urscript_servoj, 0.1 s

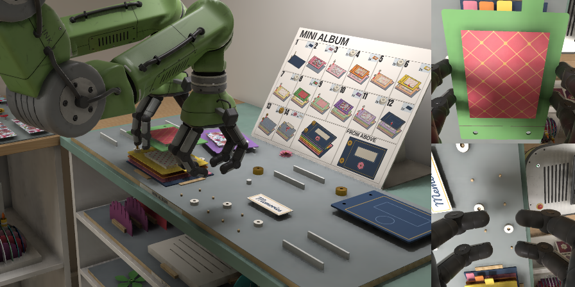R joints -15 -40 54 93 129 136 -28, 345 -128 888, 0 0 -100, -99 14 0, 24, tips 18 -20 131, 18 20 131, -18 19 131, -18 -19 130. L joints -15 -34 69 66 48 -127 59, 402 101 884, -2 -4 -100, -100 2 2, 104, tips 18 61 148, 18 -59 148, -18 -59 148, -18 61 148. Torso joints 783. Base. Camera -225 -936 1277, 55 77 -32, 81 -58 1
servoj([-0.2586, -0.6900, 0.9406, 1.6148, 2.2525, 2.3674, -0.4857]) # right
rq_move(207) # right
set_thumb([0.018, -0.020, 0.131]) # right
set_index([0.018, 0.020, 0.131]) # right
set_middle([-0.018, 0.019, 0.131]) # right
set_ring([-0.018, -0.019, 0.130]) # right
servoj([-0.2566, -0.5951, 1.1992, 1.1585, 0.8339, -2.2164, 1.0361]) # left
rq_move(44) # left
set_thumb([0.018, 0.061, 0.148]) # left
set_index([0.018, -0.059, 0.148]) # left
set_middle([-0.018, -0.059, 0.148]) # left
set_ring([-0.018, 0.061, 0.148]) # left
set_torso([0.783])
set_base([0.000, 0.000, 0.0000])

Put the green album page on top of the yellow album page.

rq_move(206) # right
set_middle([-0.018, 0.020, 0.131]) # right
servoj([-0.2557, -0.5896, 1.1866, 1.1570, 0.8246, -2.2027, 1.0264]) # left
rq_move(74) # left
set_thumb([0.018, 0.050, 0.150]) # left
set_index([0.018, -0.042, 0.149]) # left
set_middle([-0.018, -0.043, 0.150]) # left
set_ring([-0.018, 0.043, 0.149]) # left
set_base([0.000, 0.000, 0.0001])
